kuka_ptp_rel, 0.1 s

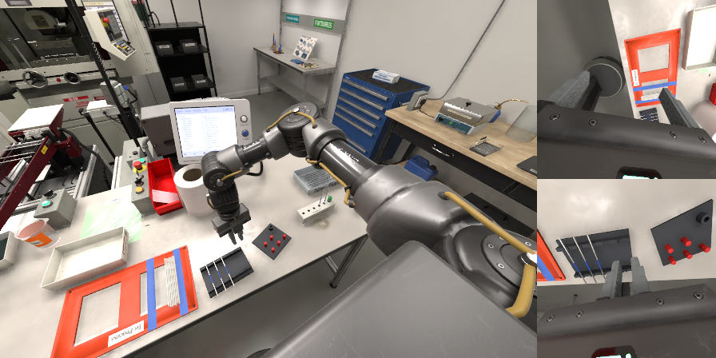R joints 88 15 -112 92 -70 5 -18, 481 -133 105, -14 -2 -99, 10 -99 0, 16. L joints 141 55 -135 123 -75 22 -150, 421 402 348, 1 -1 -100, 87 -50 1, 110. Torso joints 918. Base. Camera 121 -43 719, 62 -37 -69, -51 -86 0

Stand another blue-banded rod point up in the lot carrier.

R: PTP_REL {A1 -1.10, A2 -2.70, A3 -0.17, A4 -4.52, A5 -0.62, A6 3.51, A7 -0.58}
L: PTP_REL {A1 0.08, A2 -0.14, A3 0.10, A4 0.12, A5 -0.02, A6 0.11, A7 0.24}
